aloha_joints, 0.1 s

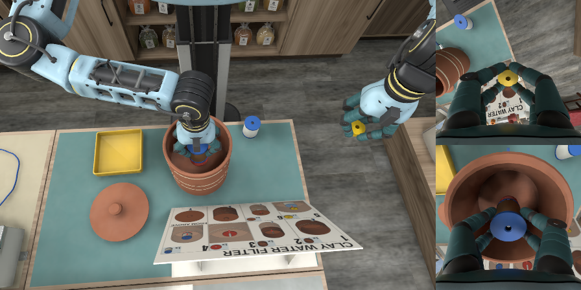R joints 70 24 -85 100 72 -90 -15, 428 -35 218, 0 0 -100, 0 100 0, 36, tips 19 -26 130, 19 26 131, -19 25 131, -19 -25 131. L joints 76 65 -66 107 -93 102 108, 459 301 350, 0 0 -100, 38 93 0, 4, tips 20 8 129, 19 -12 130, -19 -13 130, -19 11 130. Torso joints 864. Base. Camera 686 -19 818, -40 5 -92, 7 100 3
[1.327, 1.126, -1.159, 1.860, -1.618, 1.779, 1.889, 0.03, 0.020, 0.008, 0.129, 0.019, -0.012, 0.130, -0.019, -0.013, 0.130, -0.019, 0.011, 0.130, 1.230, 0.418, -1.477, 1.737, 1.252, -1.576, -0.268, 0.32, 0.019, -0.026, 0.130, 0.019, 0.026, 0.131, -0.019, 0.025, 0.131, -0.019, -0.025, 0.131, 0.864, 0.000, 0.000, 0.000]

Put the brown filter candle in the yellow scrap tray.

[1.327, 1.127, -1.159, 1.860, -1.618, 1.778, 1.889, 0.00, 0.019, 0.001, 0.126, 0.019, 0.001, 0.124, -0.019, 0.001, 0.124, -0.019, -0.003, 0.124, 1.242, 0.417, -1.465, 1.742, 1.266, -1.592, -0.265, 0.19, 0.019, -0.011, 0.126, 0.019, 0.003, 0.123, -0.019, 0.002, 0.123, -0.019, -0.002, 0.123, 0.864, 0.000, 0.000, 0.000]
